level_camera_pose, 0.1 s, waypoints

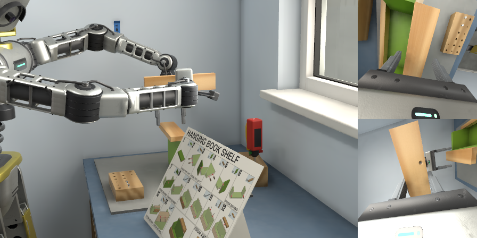R 4 231 1536, -5 0 100, 0 100 0, 49. L -39 401 1753, 4 98 -20, -98 -1 -22, 80. Base. Camera 613, -1 22 98, 100 3 0
R501558634495500600500600500049 L490600688504598480402499478080 B500500500

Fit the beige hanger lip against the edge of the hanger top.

R501558634495500600500600500039 L491610686
